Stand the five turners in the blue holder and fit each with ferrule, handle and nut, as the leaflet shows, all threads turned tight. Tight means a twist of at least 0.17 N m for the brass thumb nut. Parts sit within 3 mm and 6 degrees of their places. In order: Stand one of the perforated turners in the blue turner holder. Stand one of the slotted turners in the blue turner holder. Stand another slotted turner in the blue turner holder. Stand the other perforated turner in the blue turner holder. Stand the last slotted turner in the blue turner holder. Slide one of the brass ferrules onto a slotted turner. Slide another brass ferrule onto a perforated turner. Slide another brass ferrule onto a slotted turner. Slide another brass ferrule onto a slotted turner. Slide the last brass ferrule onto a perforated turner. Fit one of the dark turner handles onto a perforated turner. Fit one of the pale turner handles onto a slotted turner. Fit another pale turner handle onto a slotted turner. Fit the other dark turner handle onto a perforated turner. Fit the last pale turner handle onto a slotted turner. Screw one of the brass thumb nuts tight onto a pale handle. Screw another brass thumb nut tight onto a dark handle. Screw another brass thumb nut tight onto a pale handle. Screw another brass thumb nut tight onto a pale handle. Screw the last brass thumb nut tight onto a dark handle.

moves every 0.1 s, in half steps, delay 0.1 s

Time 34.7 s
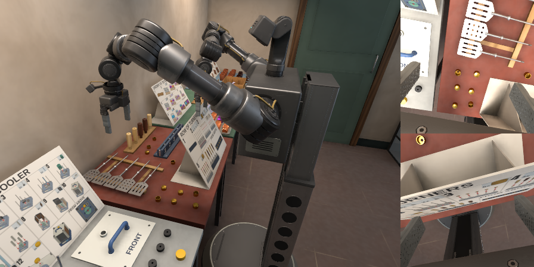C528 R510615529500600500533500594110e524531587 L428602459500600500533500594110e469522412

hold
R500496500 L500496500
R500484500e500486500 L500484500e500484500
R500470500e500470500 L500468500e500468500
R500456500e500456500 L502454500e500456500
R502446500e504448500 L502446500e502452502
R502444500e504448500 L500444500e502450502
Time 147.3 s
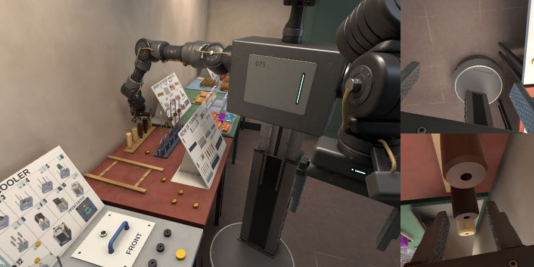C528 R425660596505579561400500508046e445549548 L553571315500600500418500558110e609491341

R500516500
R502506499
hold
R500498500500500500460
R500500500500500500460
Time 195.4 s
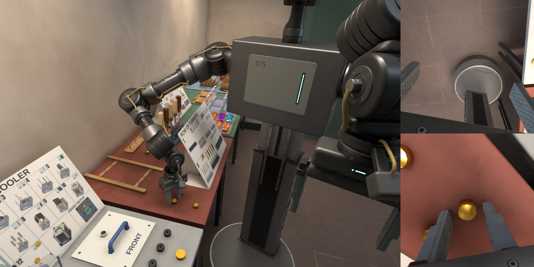C528 R480681442500600500424500435039e440589482 L553571315500600500418500558110e609491342

hold
hold
R500498500500500500461
hold
hold
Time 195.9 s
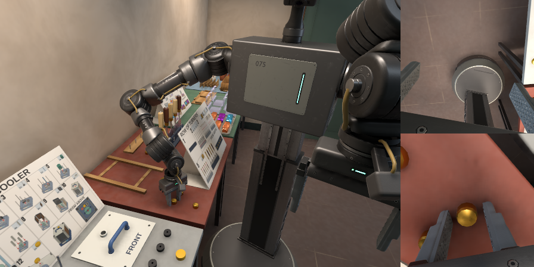C528 R480684442500600500424500435032e440590483 L553571315500600500418500558110e609491342

hold
hold
hold
R499476503500496500500
R495450510498488501500
R480426533497464497500
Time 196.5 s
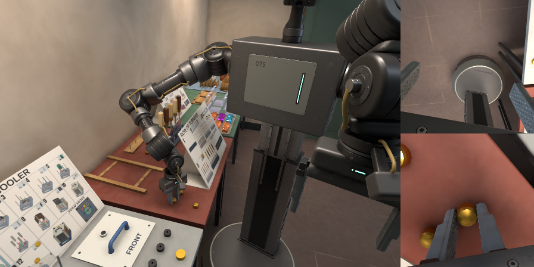C528 R480681443500600500425500434024e440589483 L553571315500600500418500558110e609491342

R467416559496438495500
R454412577496418495500e463412606
R451412585494408496500e475408621
R450414589492404496500e489406636
R452414589490404497500
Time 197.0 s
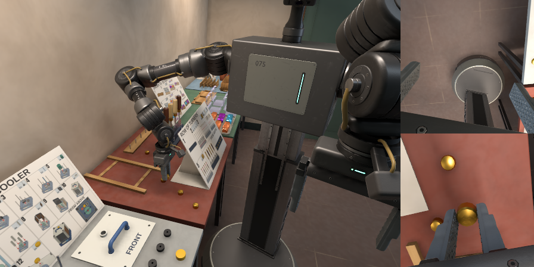C528 R470660459504600496477497403024e432571502 L553571315500600500418500558110e609491342

R454414588489404500500
R457414589489404500500
R457414591490402502500
R460414592491404504500
R463414595489404506500
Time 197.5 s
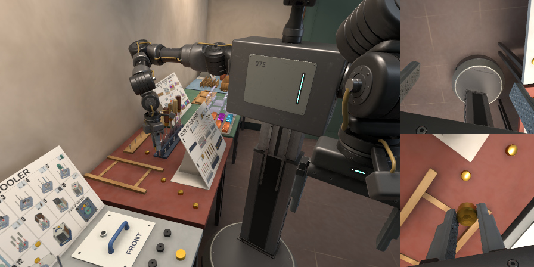C528 R459638482509599493558489419024e440549539 L553571315500600500418500558110e609491342

R468418597489404506500
R474424602490402508500e595428599
R481432608493402509500e596418579
R488446616496402512500e601406564
R495460622499402513500e603422553
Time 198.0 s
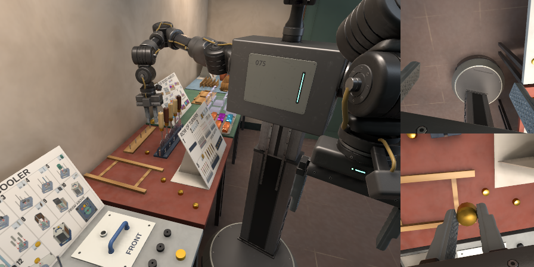C528 R452619508508599492599491490024e462531565 L553571315500600500418500558110e609491341

R504478625503406514500
R514496621507414512500
R518508600509432512500
R514508572507454508500
R508506538506474504500
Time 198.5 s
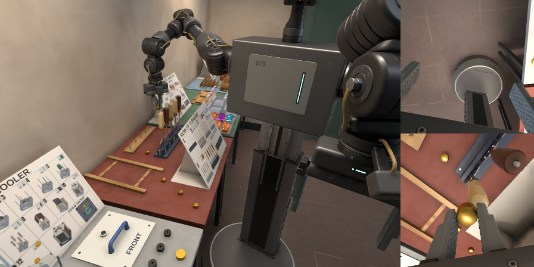C528 R454616536501600499582500557024e487517577 L553571315500600500418500558110e609491341

R502502512503490501500
hold
hold
hold
R509500490
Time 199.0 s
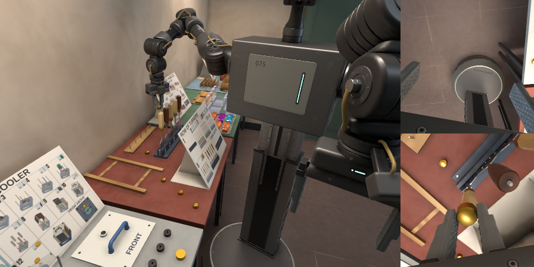C528 R455616539500600501577500563024e490516578 L553571315500600500418500558110e609491342

R516500481
R516502479
R511504485
R505506492
R501508497
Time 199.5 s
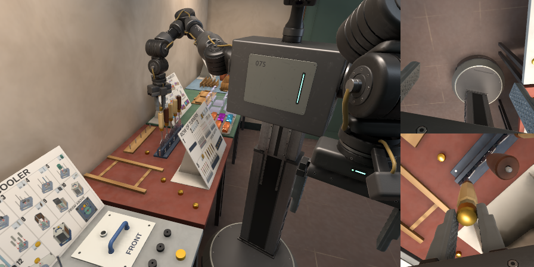C528 R458617535500600501577500563024e489517578 L553571315500600500418500558110e609491342

R500512500
R501514502500508500500
R500510500500546500500e496510501
R499504498500590500500e499504503
R499502498500614500500
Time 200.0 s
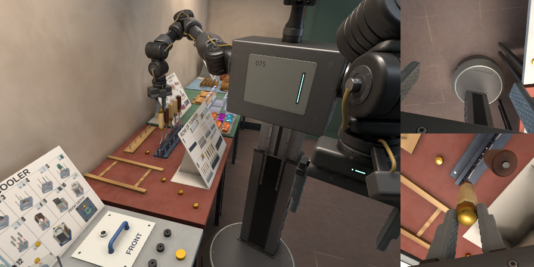C528 R458619535500600501588500547024e488518578 L553571315500600500418500558110e609491342

R498502501500622500500
R498502501500622500500e497498497
R498502501500622500500
R500502500500622500500
R500502500500624500500e500498500
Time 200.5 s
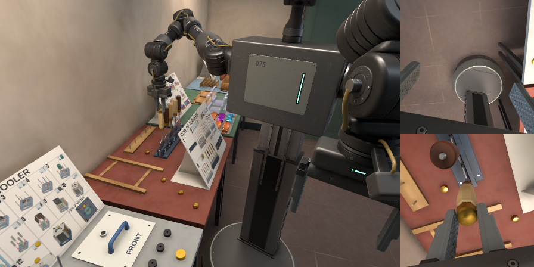C528 R458619535501600500585500447024e487517577 L553571315500600500418500558110e609491342

R500502500500624500500
R498502501500624500500
R500502500500620500500e499498498
R500502500500622500500
R500500500500620500500
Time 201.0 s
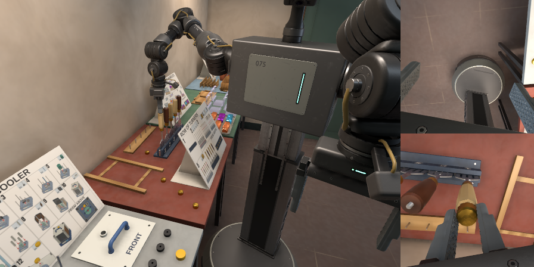C528 R458619535501600500494500400024e487516577 L553571315500600500418500558110e609491342

R500500500500620500500e503498501
R500500500500622500500
R500500500500622500500
R500500500500622500500
R500500500500620500500e499500498
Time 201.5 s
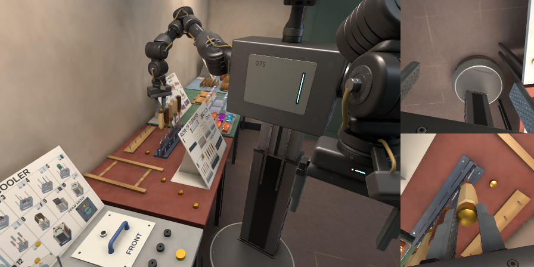C528 R458619536500600499410500456024e487515576 L553571315500600500418500558110e609491342

R500500500500620500500
R502500499500622500500
R502500499500622500500e499496498
R502500499500622500500
R500500500500622500500
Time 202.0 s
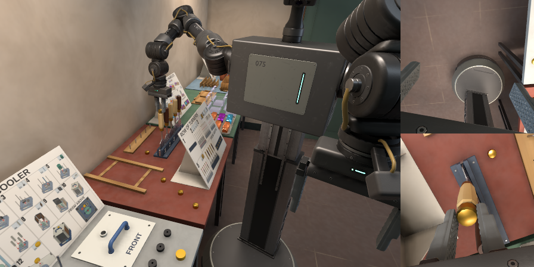C528 R458619536500600500417500556024e487514576 L553571315500600500418500558110e609491342

R500500500500622500500e497496497
R500500500500622500500
R502500499500612500500
R502500499500572500500
R499500498500530500500
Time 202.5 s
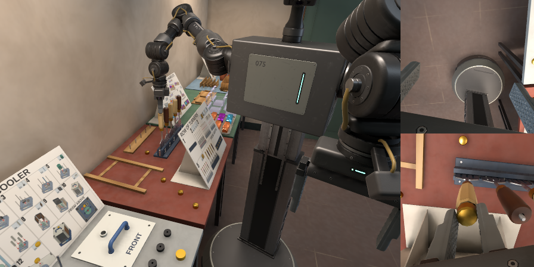C528 R458619535500600500504500600024e486512575 L553571315500600500418500558110e609491342

hold
R500500500
hold
R500500500500500500510
R500500500500502500507
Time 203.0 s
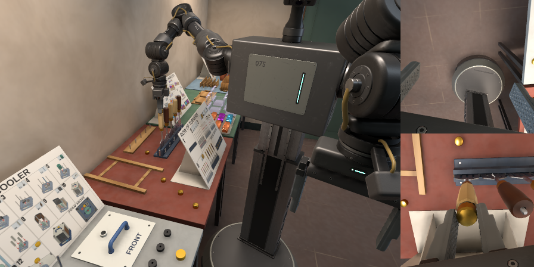C528 R458619535500600500510500600024e486512575 L553571315500600500418500558110e609491342

hold
R502500499500500500500
R500500500500474500500e504504505
R500500500500430500500
R500500500500394500500
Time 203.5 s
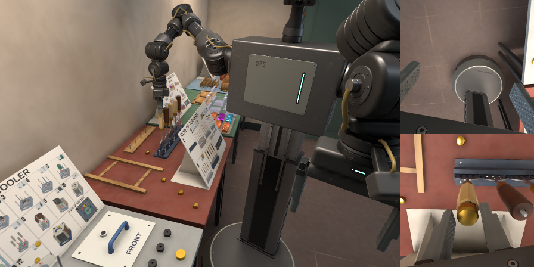C528 R458620535500600500499500600031e486512575 L553571315500600500418500558110e609491342

R500500500500380500500e504508505
R500500500500378500500
R500498500500380500500
R500498500500380500500e504506505
R500500500501380502500
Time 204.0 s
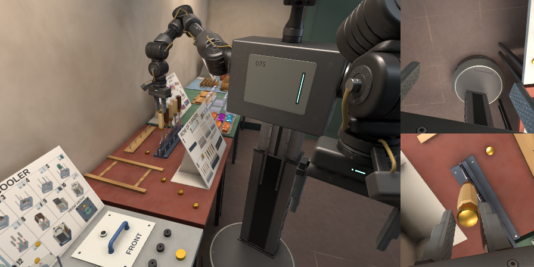C528 R458619535500600499413500550031e487514576 L553571315500600500418500558110e609491342

R500500500501378502500
R501500502502378499500e499506503
R500500500502378499500
R500500500500380500500
R500500500500380500500
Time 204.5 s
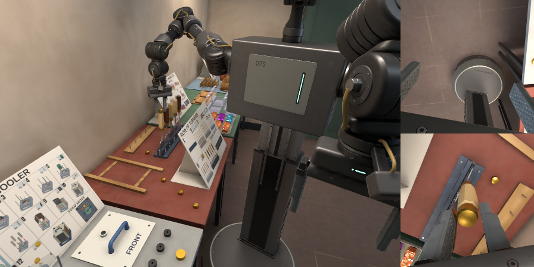C528 R458619535500600500414500448031e487515576 L553571315500600500418500558110e609491342

R500498500500380500500e503506503
R500498500500380500500
R500500500500380500500
R503500501500380500500e501506502
R500500500500378500500
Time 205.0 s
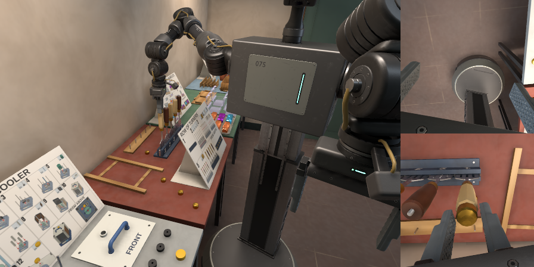C528 R458619535500600500502500400031e487516577 L553571315500600500418500558110e609491342

R500500500500378500500
R500500500500380500500e501506502
R500500500500380500500
R500498500500378500500
R500498500500380500500e501506502
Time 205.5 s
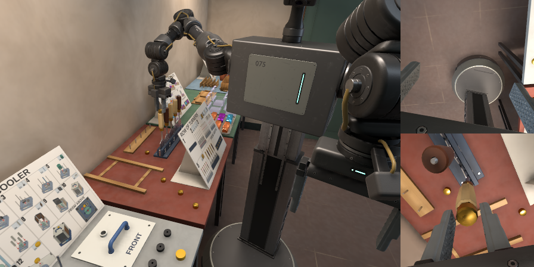C528 R458619535500600500588500453031e488518577 L553571315500600500418500558110e609491342

R500500500500378500500
R500500500500380500500
R500500500500378500500e500508500
R500498500500404500469
R500500500500450500500
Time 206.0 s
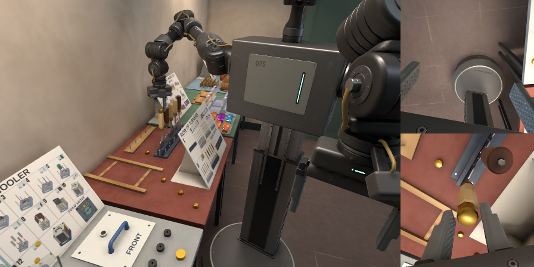C528 R458619535500600500585500553031e488519578 L553571315500600500418500558110e609491341

hold
hold
hold
hold
R500500500500526500500
R500500500500570500500
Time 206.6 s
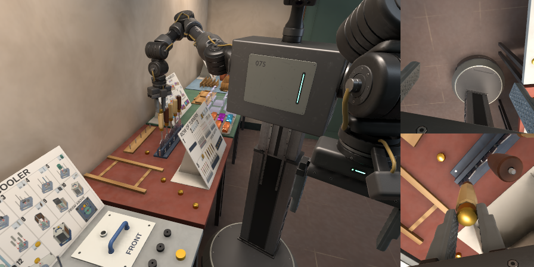C528 R458619535500600500577500563024e488519578 L553571315500600500418500558110e609491342

R500500500500606500500e497498497
R500500500500618500500
R502500499500622500500
R502500499500620500500e500496500
R500500500500620500500
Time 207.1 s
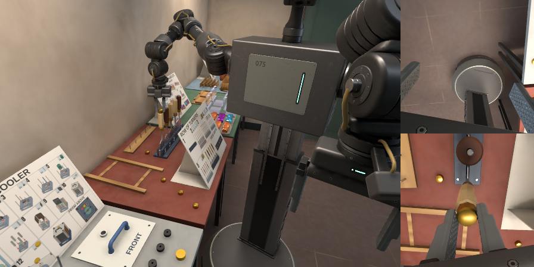C528 R458619536500600500599500485024e488518577 L553571315500600500418500558110e609491342

R500500500500622500500
R500500500500622500500e500498500
R500500500500620500500
R500500500500622500500
R500500500500622500500
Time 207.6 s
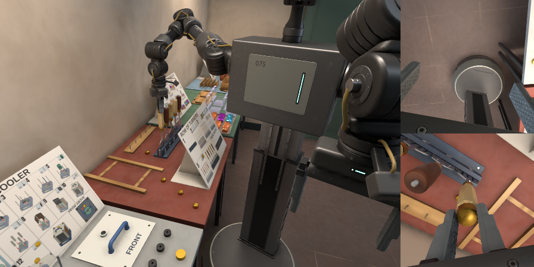C528 R458619536501600500536500407024e487517577 L553571315500600500418500558110e609491342

R499500498500620500500e500500500
R500500500501620502500
R500500500501620502500
R500500500498622501500
R500500500498622501500e504498500
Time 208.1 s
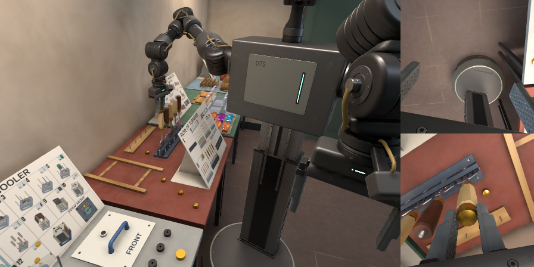C528 R458619536500600500436500423024e487516576 L553571315500600500418500558110e609491341

R499500498500620500500
R500500500500622500500
R500500500500620500500e500498500
R500500500501622502500
R500500500501620502500
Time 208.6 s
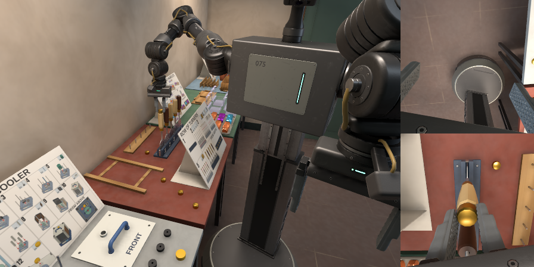C528 R458619535500600500402500518024e487514576 L553571315500600500418500558110e609491342

R500500500500622500500e499496498
R500500500500620500500
R500500500500620500500
R500500500500622500500e497496497
R500500500500596500500
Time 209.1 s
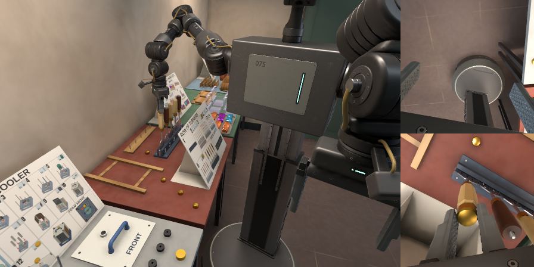C528 R458619535500600500467500594024e486513575 L553571315500600500418500558110e609491342

R500500500500550500500
hold
hold
hold
R500500500500500500510
R500500500500500500507
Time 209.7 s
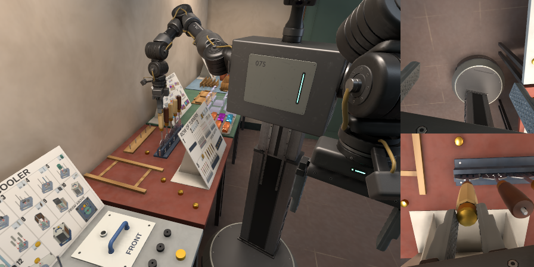C528 R458619535500600500510500600024e486513575 L553571315500600500418500558110e609491342

hold
hold
R500500500500474500500
R500500500500430500500
R500500500500394500500e504506505
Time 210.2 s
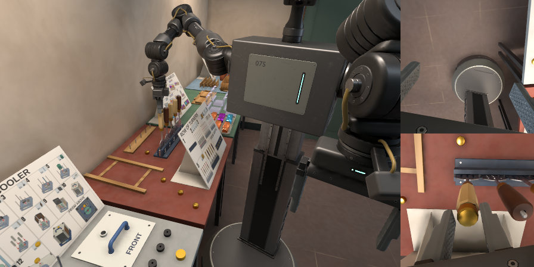C528 R458619535500600500498500600031e486513575 L553571315500600500418500558110e609491342

R500500500500380500500
R500500500500378500500
R500500500500380500500e504506505
R500500500500380500500
R500500500500378500500
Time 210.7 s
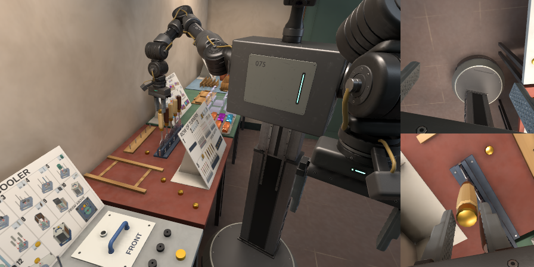C528 R458620535500600500413500550031e487514576 L553571315500600500418500558110e609491342

R503500501500378500500e504502505
R502500499500380500500
R500500500500380500500e502510506
R500500500500378500500
R500500500500380500500
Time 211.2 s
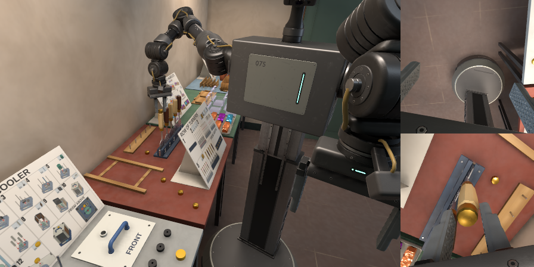C528 R458620535500600500414500449031e487515576 L553571315500600500418500558110e609491342

R500498500500380500500
R500498500500380500500e504506505
R500500500500380500500
R502500499500378500500
R500500500500378500500
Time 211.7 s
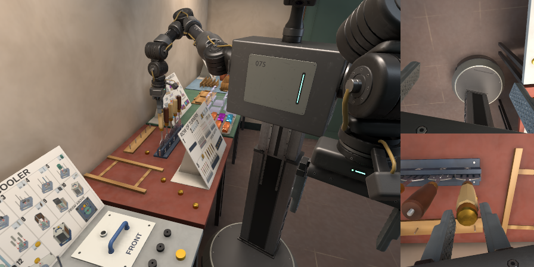C528 R458620536501600500502500400031e487517577 L553571315500600500418500558110e609491342

R500500500498378501500e506506504
R500500500500380500500
R500500500500380500500e501512504
R500500500500380500500
R500500500500380500500
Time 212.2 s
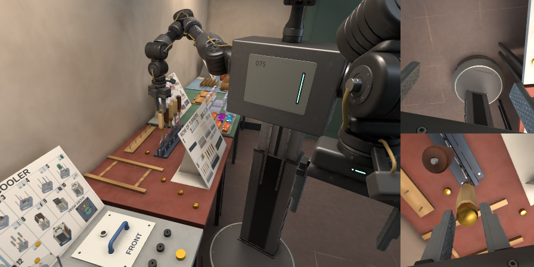C528 R458620535500600500588500453031e487518577 L553571315500600500418500558110e609491342

R500500500500380500500
R500500500500380500500e503506503
R500500500500380500500
R502498499500402500469
R502498499500448500500
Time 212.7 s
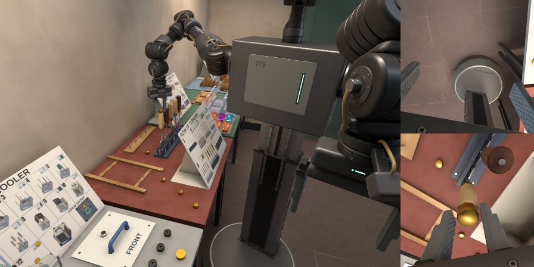C528 R458620535500600500585500553031e488519578 L553571315500600500418500558110e609491342

R500500500
hold
hold
hold
R500500500500526500500e497504499
R500500500500570500500
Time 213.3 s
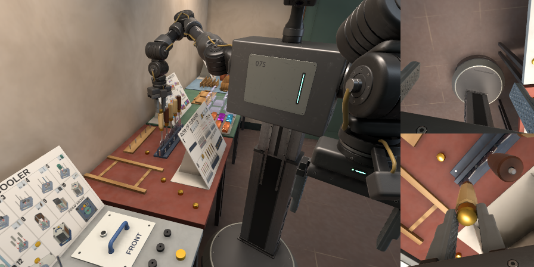C528 R458619535500600500577500563024e488519578 L553571315500600500418500558110e609491342

R500500500500606500500
R500500500500620500500e500498500
R500500500500620500500
R500500500500620500500
R500500500500622500500e500494500
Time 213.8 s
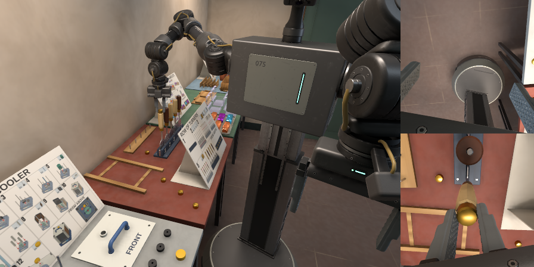C528 R458619535500600500599500486024e488518578 L553571315500600500418500558110e609491341

R502500499500622500500
R502500499500620500500
R500502500500620500500e500496500
R500502500500620500500
R500502500500622500500e501504502
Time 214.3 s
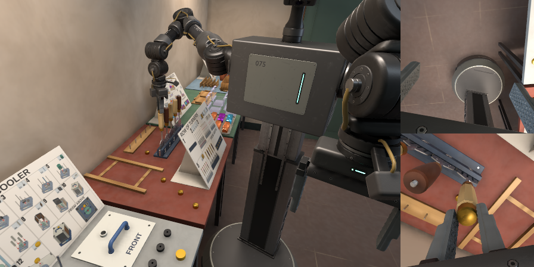C528 R458620535500600500536500407024e487517577 L553571315500600500418500558110e609491342

R500502500500620500500
R500502500500620500500
R500502500500622500500
R500502500500622500500e500498500
R500502500500620500500
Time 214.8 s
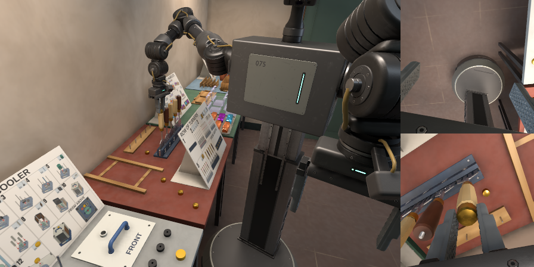C528 R458620535500600500436500423024e487516576 L553571315500600500418500558110e609491342

R500502500500620500500
R498502501500620500500e500498500
R498502501500622500500
R498502501500622500500
R500502500501622502500
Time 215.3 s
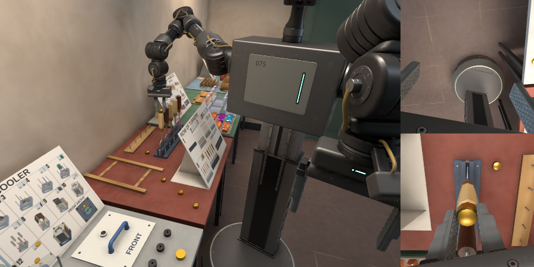C528 R458620535500600500401500517024e487515576 L553571315500600500418500558110e609491341

R500502500501620502500e500498500
R500502500500620500500
R498502501500622500500
R498502501500620500500e494500496
R498502501500596500500
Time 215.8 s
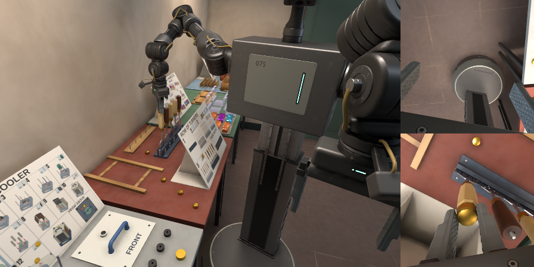C528 R458620535500600500467500594024e486513575 L553571315500600500418500558110e609491342

R500502500500552500500
hold
hold
hold
R500502500500498500510
R500502500500498500507
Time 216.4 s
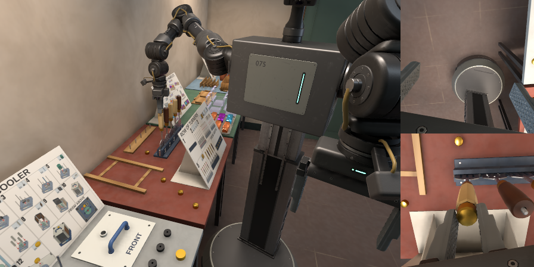C528 R458620535500600500510500599024e486513575 L553571315500600500418500558110e609491342

hold
R498500501500500500500
R500500500500474500500
R500500500500430500500
R502500499500394500500e504506505
